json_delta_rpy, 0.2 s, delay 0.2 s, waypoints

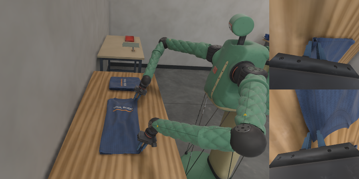R 699 -275 30, 37 0 -93, 93 -1 37, 19. L 706 333 31, 37 -1 -93, 93 -2 37, 17. Base. Camera 835 1176 910, -7 -88 -47, -100 5 6

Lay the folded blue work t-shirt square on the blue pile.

{"right": {"position": {"x": -0.1, "y": -0.2, "z": 1.7}, "rotation": {"roll": -0.4, "pitch": 0.8, "yaw": 0.0}, "grip": 0.40}, "left": {"position": {"x": 0.0, "y": 0.5, "z": 1.5}, "rotation": {"roll": 0.1, "pitch": -0.1, "yaw": 0.5}, "grip": 0.40}, "base": {"forward": -0.1, "left": 0.4, "turn_left": 0.0}}
